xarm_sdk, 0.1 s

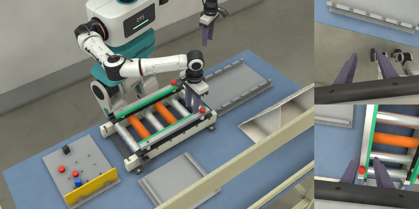R 573 -133 171, 1 0 -100, -97 24 -1, 38. L 331 296 159, 0 0 -100, 16 -99 0, 52. Base. Camera 1141 -926 1248, -47 48 -74, 73 68 -2
right.set_servo_cartesian([573.5, -133.3, 171.4, -179.5, 0.0, -103.6])
right.set_gripper_position(252)
left.set_servo_cartesian([330.8, 295.8, 158.6, 180.0, 0.0, 9.3])
left.set_gripper_position(345)
base.move(0.0, 0.0, 0.0)

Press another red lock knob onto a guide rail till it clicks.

right.set_servo_cartesian([552.6, -181.1, 168.2, -179.9, -0.1, -103.5])
right.set_gripper_position(249)
left.set_servo_cartesian([330.7, 295.9, 158.6, 180.0, 0.1, 9.3])
left.set_gripper_position(341)
base.move(0.2, 0.1, 0.0)
